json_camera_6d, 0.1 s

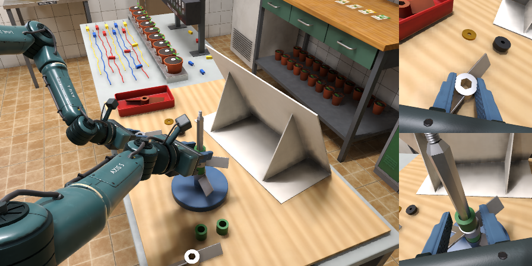R 0 43 746, 54 -4 84, 78 40 -48, 42. L -187 10 978, 56 7 82, 72 44 -53, 29. Camera 656, 0 -77 -63
{"right": {"position": [0.000, 0.043, 0.746], "rotation": [0.318, -0.916, -0.243, 0.779, 0.399, -0.483], "gripper": 0.042}, "left": {"position": [-0.187, 0.010, 0.978], "rotation": [0.401, -0.895, -0.194, 0.722, 0.439, -0.534], "gripper": 0.029}}

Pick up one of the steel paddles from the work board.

{"right": {"position": [-0.002, 0.043, 0.742], "rotation": [0.319, -0.916, -0.243, 0.779, 0.399, -0.483], "gripper": 0.042}, "left": {"position": [-0.186, 0.009, 0.979], "rotation": [0.401, -0.895, -0.194, 0.722, 0.439, -0.535], "gripper": 0.000}}
